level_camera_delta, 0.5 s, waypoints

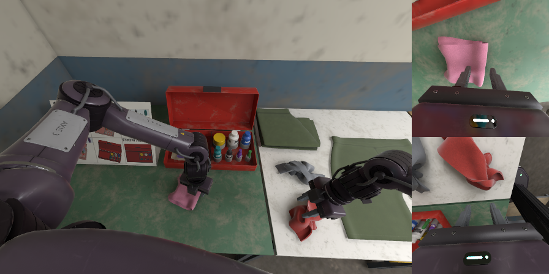R 329 625 190, -25 97 1, -3 0 -100, 44. L -39 707 278, -4 100 2, 93 4 -37, 44. Base. Head 17 52. Camera 758, 0 79 62, 100 0 0

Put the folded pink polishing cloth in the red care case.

R500500500 L504522498500503500500 B500500500 E500500
